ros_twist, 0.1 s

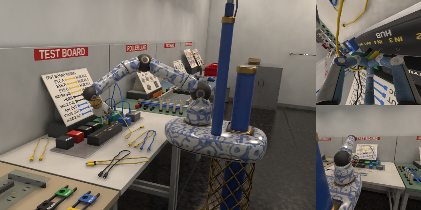R 571 100 113, 3 -71 -71, 85 39 -35, 1, tips 0 -8 134, 7 3 129, -6 8 135. Base. Camera -190 1457 597, 31 -92 -25, -94 -33 5

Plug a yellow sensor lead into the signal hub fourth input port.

twist: {linear: {x: 0.013, y: -0.005, z: -0.030}, angular: {x: 0.00, y: 0.00, z: 0.00}}
gripper: {position: 0.000}
thumb: {thumb_x: 0.000, thumb_y: 0.000, thumb_z: 0.000}
index: {index_x: 0.000, index_y: 0.000, index_z: 0.000}
middle: {middle_x: 0.000, middle_y: 0.000, middle_z: 0.000}
cmd_vel: {linear: {x: 0.000, y: 0.000}, angular: {z: 0.00}}
